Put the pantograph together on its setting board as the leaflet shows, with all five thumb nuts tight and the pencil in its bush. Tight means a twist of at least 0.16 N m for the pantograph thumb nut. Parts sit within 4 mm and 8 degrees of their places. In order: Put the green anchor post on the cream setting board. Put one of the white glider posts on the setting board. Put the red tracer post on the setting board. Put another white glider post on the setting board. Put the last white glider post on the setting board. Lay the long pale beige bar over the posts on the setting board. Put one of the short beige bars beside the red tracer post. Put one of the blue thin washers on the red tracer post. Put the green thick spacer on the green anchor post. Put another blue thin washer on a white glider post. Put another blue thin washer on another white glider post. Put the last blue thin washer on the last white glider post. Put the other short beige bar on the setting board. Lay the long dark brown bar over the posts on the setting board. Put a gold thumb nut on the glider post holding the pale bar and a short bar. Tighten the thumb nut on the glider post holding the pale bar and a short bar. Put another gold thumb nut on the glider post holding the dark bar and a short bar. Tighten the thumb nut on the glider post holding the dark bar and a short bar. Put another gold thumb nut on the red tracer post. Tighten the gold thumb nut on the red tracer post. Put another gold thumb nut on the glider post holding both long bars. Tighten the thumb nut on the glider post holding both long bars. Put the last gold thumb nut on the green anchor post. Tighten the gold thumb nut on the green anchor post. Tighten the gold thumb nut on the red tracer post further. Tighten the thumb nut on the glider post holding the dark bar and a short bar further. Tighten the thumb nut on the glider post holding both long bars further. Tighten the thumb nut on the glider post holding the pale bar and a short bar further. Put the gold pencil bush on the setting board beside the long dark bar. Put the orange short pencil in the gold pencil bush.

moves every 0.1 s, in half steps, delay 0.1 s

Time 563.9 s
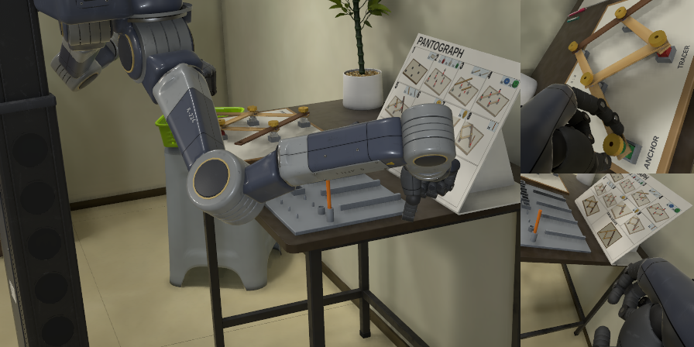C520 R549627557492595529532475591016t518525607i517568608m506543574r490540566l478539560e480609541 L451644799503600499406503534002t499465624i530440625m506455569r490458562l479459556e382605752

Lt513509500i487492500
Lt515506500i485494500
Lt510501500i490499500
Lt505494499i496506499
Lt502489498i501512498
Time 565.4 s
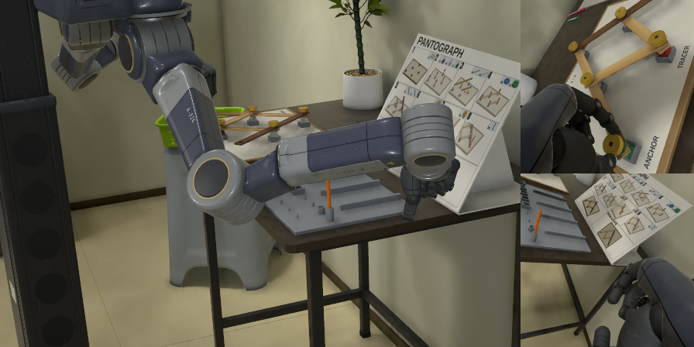C520 R549627557492595529532475591016t518525607i517568608m506543574r490540566l478539560e480609541 L451644799503600499406503534005t505466624i525438625m506455569r490458562l479459556e382605752

Lt496499500i503501500
Lt495501499i505499499
Lt497503499i502497499
Lt503506500i497494500
Lt511509500i489492500
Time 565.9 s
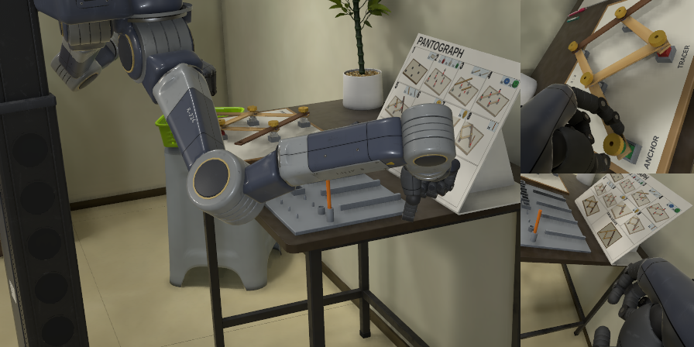C520 R549627557492595529532475591016t518525607i517568608m506543574r490540566l478539560e480609541 L451644799503600499406503534003t498465623i531439625m506455569r490458562l479459556e382605752

Lt516508500i485493500
Lt513503500i488497500
Lt508497499i495503499
Lt503490499i500510499
Lt501487498i501513498
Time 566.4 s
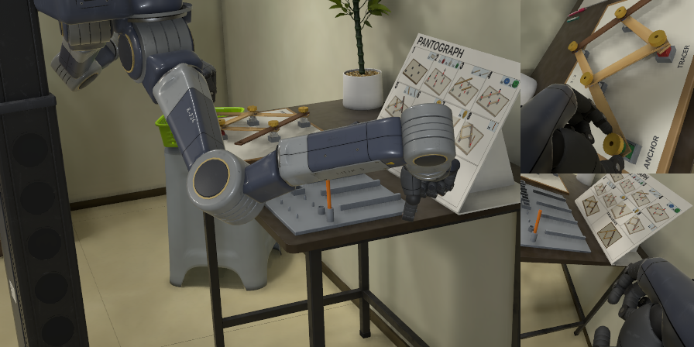C520 R549627557492595529532475591016t518525607i517568608m506543574r490540566l478539560e480609541 L451644799503600499406503534014t515472624i515431625m506455569r490458562l479459556e382605752

Lt498489498i501512498
hold
Lt497489497i503512497
Lt497489497i505512497
Lt496487497i506512496
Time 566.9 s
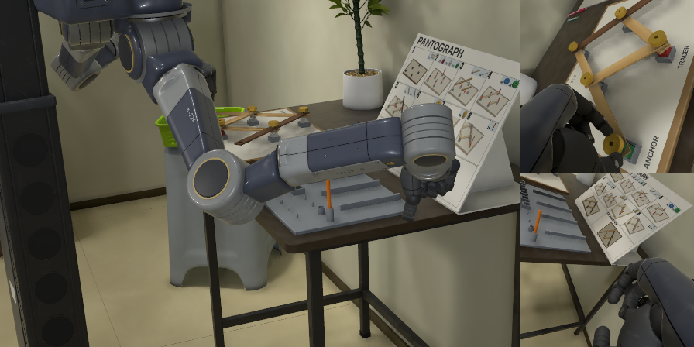C520 R549627557492595529532475591016t518525607i517568608m506543574r490540566l478539560e480609541 L451644799503600499406503534010t514470624i515435625m506455569r490458562l479459556e382605752

Lt496486497i505513496
Lt497486498i503513497
Lt499486498i501513497
Lt501486498i500513497
Lt497497500i504503500
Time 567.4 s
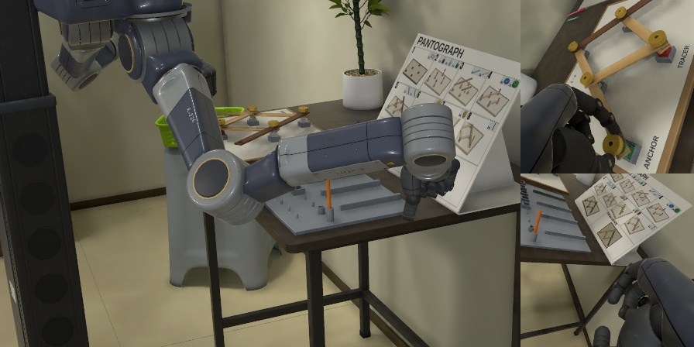C520 R549627557492595529532475591016t518525607i517568608m506543574r490540566l478539560e480609541 L451644799503600499406503534004t504466624i525438625m506455569r490458562l479459556e382605752

Lt496500500i505500500
Lt496502500i504498500
Lt500505500i499495500
L498500500t508508500i492492500
Lt515508500i486492500
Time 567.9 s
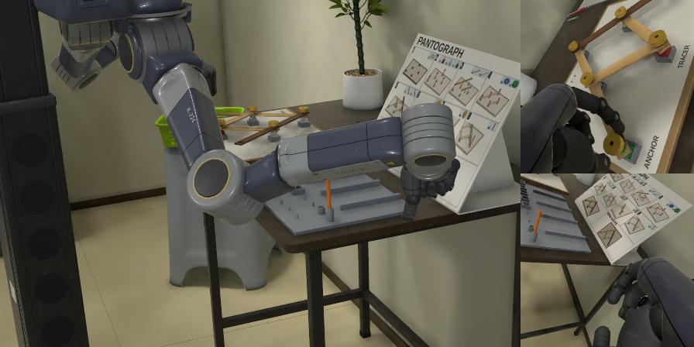C520 R549627557492595529532475591016t518525607i517568608m506543574r490540566l478539560e480609541 L451644799503600499406503534003t498465624i531439625m506455569r490458562l479459556e382605752

Lt515506500i486495500
Lt510500499i492501499
Lt505493498i498508498
Lt502488498i501513498
Lt498489498i501512498
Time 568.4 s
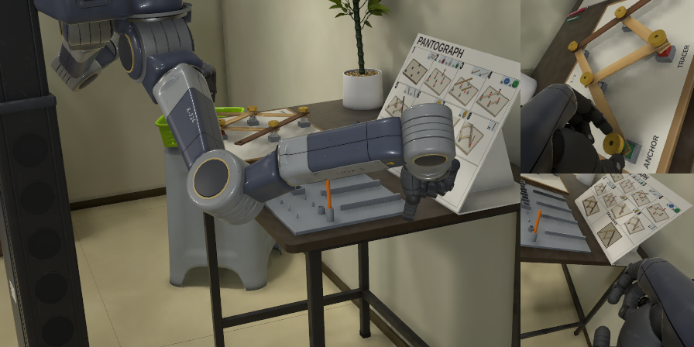C520 R549627557492595529532475591016t518525607i517568608m506543574r490540566l478539560e480609541 L451644799503600499406503534012t516471623i515433625m506455569r490458562l479459556e382605752

hold
Lt497490498i502511497
Lt497489498i504511497
Lt496488498i505512497
Lt496487497i506513496
